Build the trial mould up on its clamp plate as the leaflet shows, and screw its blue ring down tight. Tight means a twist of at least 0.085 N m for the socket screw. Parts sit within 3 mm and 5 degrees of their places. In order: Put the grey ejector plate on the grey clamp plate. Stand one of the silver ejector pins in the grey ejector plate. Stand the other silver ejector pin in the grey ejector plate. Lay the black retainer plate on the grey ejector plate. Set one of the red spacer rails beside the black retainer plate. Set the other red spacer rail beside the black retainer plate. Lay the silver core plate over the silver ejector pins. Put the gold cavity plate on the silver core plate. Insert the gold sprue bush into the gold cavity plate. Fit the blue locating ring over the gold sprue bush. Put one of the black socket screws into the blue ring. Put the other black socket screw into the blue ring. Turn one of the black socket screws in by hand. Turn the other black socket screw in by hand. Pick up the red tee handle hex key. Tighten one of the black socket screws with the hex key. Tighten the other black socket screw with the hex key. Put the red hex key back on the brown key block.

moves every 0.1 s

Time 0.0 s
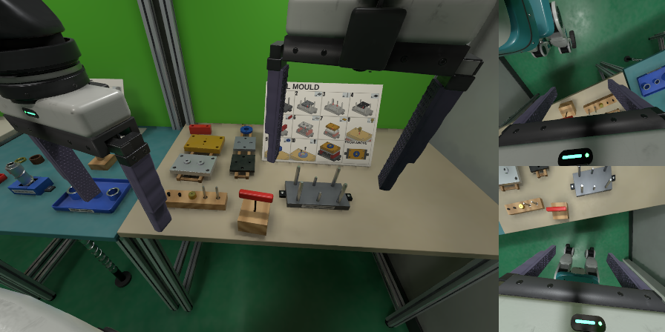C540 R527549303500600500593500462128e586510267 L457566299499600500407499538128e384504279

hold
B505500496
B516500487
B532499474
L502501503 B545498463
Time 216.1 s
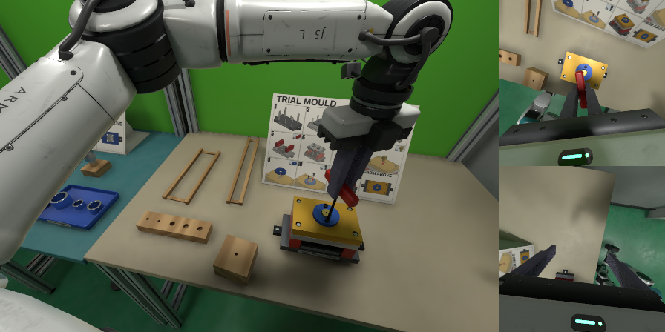C540 R620578294500600500478500402128e630526221 L545580321501600501599498513017e471514316

L500504500499557501500
L500504499500557501500
L499505499500558501500e500507502
L499505500499558501500e500507502
L499502500499557501500
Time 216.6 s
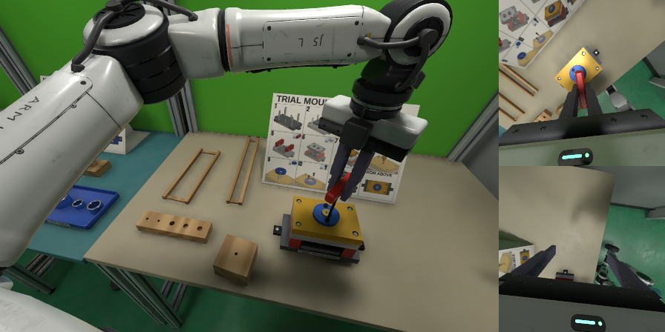C540 R620578294499600500478500402128e629526221 L546581321502600500559499419017e471518317

L499502500499555501500
L499502499500548501500
L499501499500540501500
L499501500500536501500
L499501500499536501500
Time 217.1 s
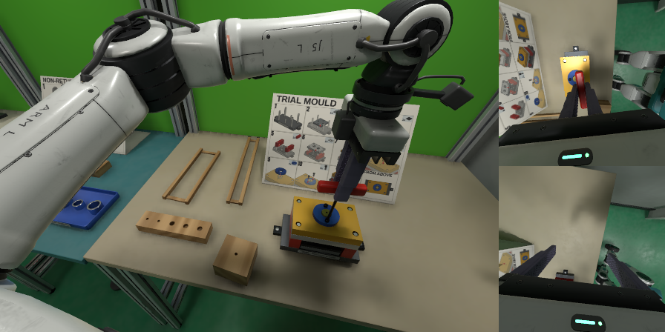C540 R620578294499600500478500402128e629526221 L547581321501600500481500402017e471522318

L499502500500535501500
L499502500500535501500
L499502500500535501500
L499502500500535501500
L498502500500535501500
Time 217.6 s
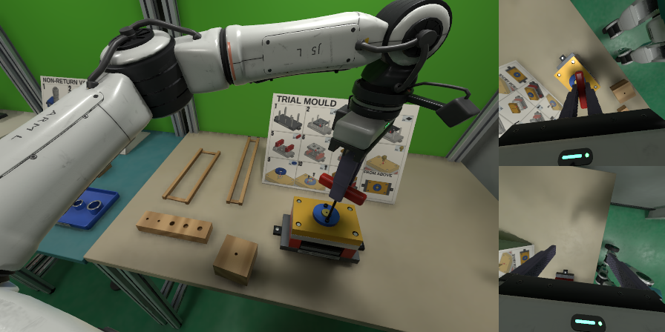C540 R620578294499600500478500402128e629526221 L547581321501600499425500434017e472524319

L499502500500535501500
L499502500500536501500
L499502500500534501500
L499502500500526501500
L500500500500488500500
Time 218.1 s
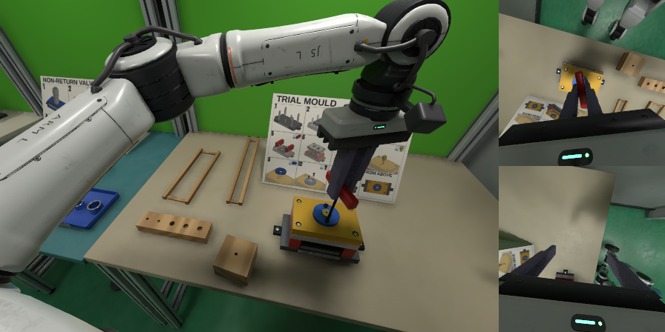C540 R620578294499600500478500402128e629526221 L547581320500600499402500479017e472526319

hold
hold
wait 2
L501498500
L501496500500500501500
L501494500
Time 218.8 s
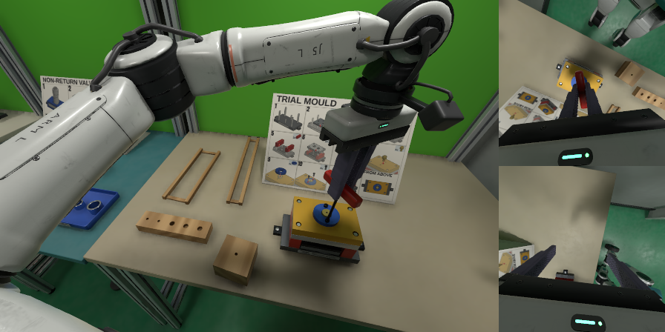C540 R620578294500600500478500402128e630526221 L547580320499600499407499464017e472525319

L500494500500498500500
L500495501500489500500
L501498503500477500500
L502500506500463500500
L502500509500452500500
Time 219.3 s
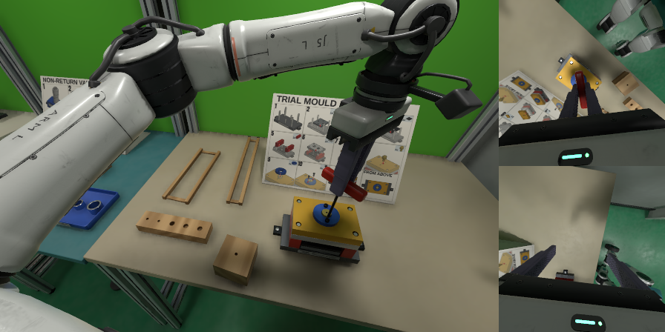C540 R620578294500600500478500402128e629526221 L547578322500600499424499435017e473523318

L502500510500447500500
L502500511501446500500
L503500512501447500500
L503500511501447499500
L503500510500446499500
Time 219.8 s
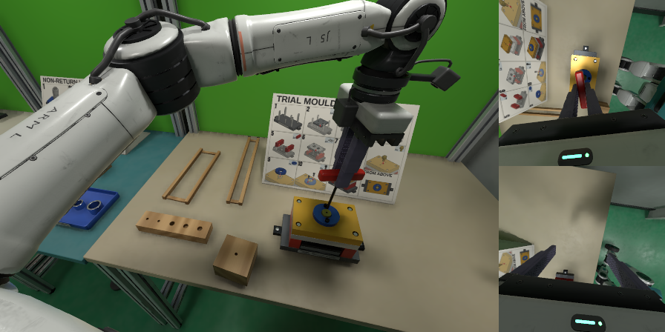C540 R620578294500600500478500402128e629526221 L548579328501600499514499401017e474522317

L502500509500446500500
L501501506500447500500
L501500504501447500500
L500499503500446500500
L500499501500446500500e500492497
